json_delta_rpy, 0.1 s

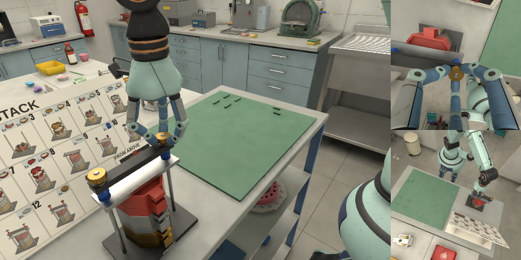R 361 356 226, 0 0 -100, -33 -95 0, 22, tips 0 -19 146, 18 8 146, -17 9 146. Base. Camera 49 588 476, 59 -61 -53, -74 -67 -5

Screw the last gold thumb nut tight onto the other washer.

{"arm": {"rotation": {"roll": 0.0, "pitch": 0.0, "yaw": -1.5}, "grip": 0.05, "index": {"index_x": -1.5, "index_y": 0.4, "index_z": 0.0}}}
